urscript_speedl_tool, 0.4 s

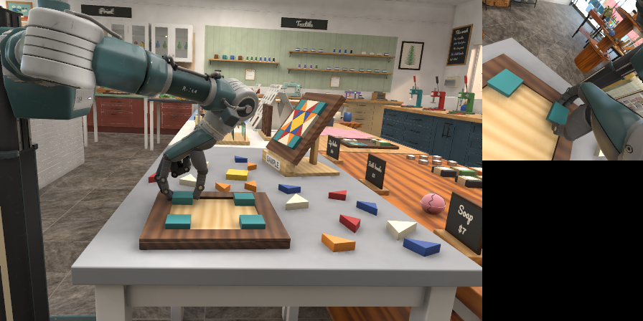R -111 227 678, 0 100 -1, -99 0 -10, 37, tips 16 20 124, 24 72 125, 6 72 125, -11 43 56, -22 41 51. Base. Camera 261, 1 22 98, 100 -5 0

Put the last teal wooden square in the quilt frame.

speedl(in_tool([0.000, 0.000, 0.000, 0.00, 0.00, 0.00]), a=5)
rq_move(143)
set_thumb([-0.003, -0.024, 0.003])
set_index([0.000, 0.010, 0.001])
set_middle([0.000, 0.010, 0.002])
set_ring([0.000, 0.000, 0.000])
set_little([0.000, 0.000, 0.000])
set_base([0.000, 0.000, 0.000])
